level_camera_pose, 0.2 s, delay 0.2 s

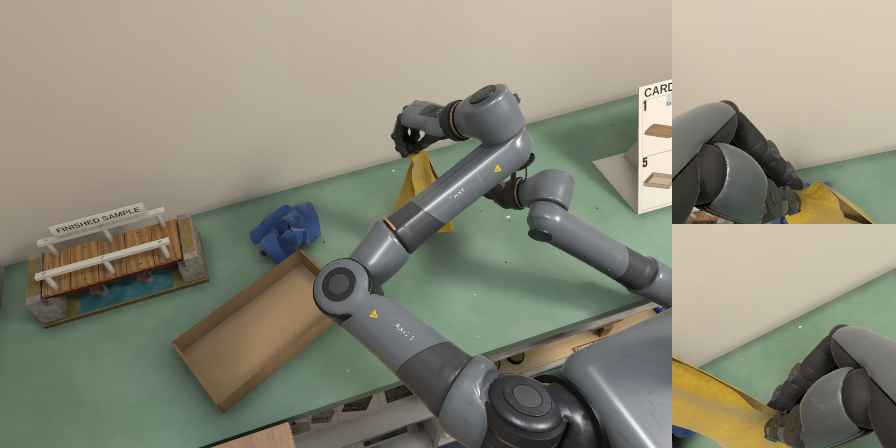R 177 876 767, -89 44 -14, -1 29 96, 0, tips 17 38 125, 24 52 125, 6 50 126, -13 47 121. L 102 698 756, -19 97 17, 71 25 -66, 0, tips 16 -40 124, 24 -52 125, 6 -48 125, -13 -47 121. Camera 1027, -5 77 63, 100 7 0
R544719442411544486499529596000t500500500i500500500m500500500r500500500 L525674439481597517571525434000t500500500i500500500m500500500r500500500

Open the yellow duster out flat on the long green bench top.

R544719442411544486499529596009t500497499i501510500m500510499r499510499 Lt503482493i499512495m500505497
